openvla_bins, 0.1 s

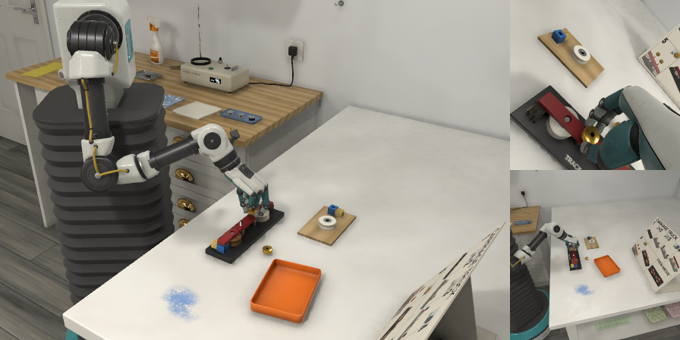R -6 106 1419, -1 88 47, 93 17 -31, 17, tips 16 29 125, 24 62 125, 6 61 125, -10 43 56, -22 42 51. Base. Camera 825, 1 -88 -47

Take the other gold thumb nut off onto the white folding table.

128 128 128 128 115 121 6 128 128 128 128 128 128 128 128 128 128 128 128 128 128 128 128 128 128
